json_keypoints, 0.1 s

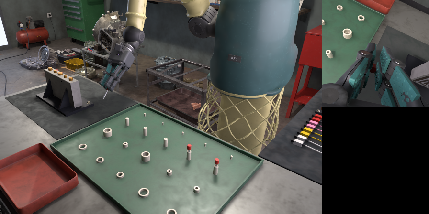R 669 -325 127, 77 4 -63, 4 -100 -1, 11. Camera 1323 344 522, -74 -48 -48, -55 84 0
{"arm": {"points": [575.9, -329.9, 203.1, 668.0, -310.0, 127.3, 669.4, -340.6, 127.1]}}

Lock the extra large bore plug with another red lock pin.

{"arm": {"points": [552.5, -380.5, 187.8, 656.1, -365.2, 127.7, 656.6, -391.9, 127.7]}}
